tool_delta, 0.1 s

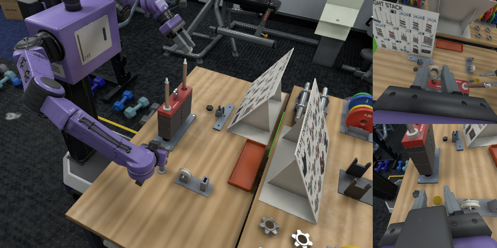R -56 759 659, 23 57 79, 96 0 -28, 42. L 33 524 975, 66 68 -32, -43 0 -90, 31. Base. Camera 1631, 3 69 72, 100 -5 0

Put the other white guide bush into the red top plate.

R500500500 L497517501499500500470 B500500500
